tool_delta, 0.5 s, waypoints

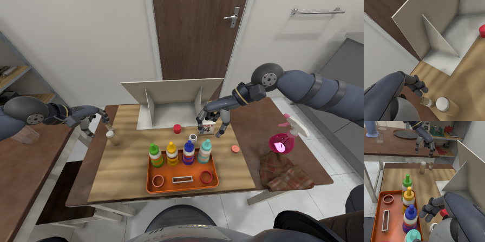R 97 372 261, -13 90 -41, -90 7 43, 38, tips 15 20 124, 24 73 125, 6 73 126, -10 40 66, -22 40 59. L -338 433 324, 0 100 0, -30 0 -95, 60, tips 15 -9 125, 24 -84 126, 6 -84 126, -10 -40 66, -21 -39 59. Base. Camera 584, 0 77 64, 100 0 0

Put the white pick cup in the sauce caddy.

R461504475494473509513t500492500i500507500m500507500r500500500l500500500 L500500500500500500501t500500500i500500500m500500500l500500500 B500500500
